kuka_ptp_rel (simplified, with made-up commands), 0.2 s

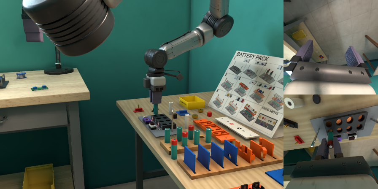R joints -7 45 -39 106 30 -71 11, 268 -300 98, 0 0 -100, -51 86 0, 17. L joints 38 35 -43 117 56 -115 57, 442 193 394, 0 0 -100, 0 100 0, 94. Torso joints 583. Base. Camera 56 836 439, 22 -94 -26, -97 -23 -1

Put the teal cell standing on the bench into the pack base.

R: PTP_REL {A1 0.06, A2 -0.29, A3 -0.12, A4 -0.62, A5 -0.14, A6 0.36, A7 -0.20}
R: GRIP(8.3)
